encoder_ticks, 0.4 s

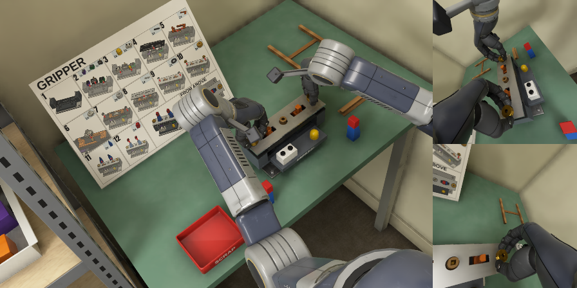R joints 9 39 -36 86 -9 -98 56, 571 -152 112, -1 0 -100, 83 -56 -1, 18, tips 16 30 124, 24 63 125, 6 64 125, -10 40 63, -21 39 56. L joints -5 47 -6 63 38 -92 -59, 572 27 110, 0 0 -100, -24 97 0, 18, tips 15 -30 124, 24 -63 125, 5 -63 125, -10 -40 62, -21 -40 56. Torso joints 596. Base. Camera 37 369 940, 55 -26 -79, -60 -79 -16
2148,2488,1633,3021,1941,932,2687,18,16,30,124,24,63,125,6,64,125,-10,40,63,-21,39,56,1993,2583,1975,2766,2481,1003,1381,18,15,-30,124,24,-63,125,5,-63,125,-10,-40,62,-21,-40,56,596,0,0,2048

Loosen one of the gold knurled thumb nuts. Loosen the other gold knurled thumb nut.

2343,2468,1609,3061,2342,1134,2031,3,16,46,119,23,56,123,6,57,122,-10,40,59,-21,40,54,1892,2444,1978,2997,2105,1126,2035,3,18,-45,119,22,-54,122,5,-55,121,-10,-41,58,-21,-40,53,597,0,0,2048
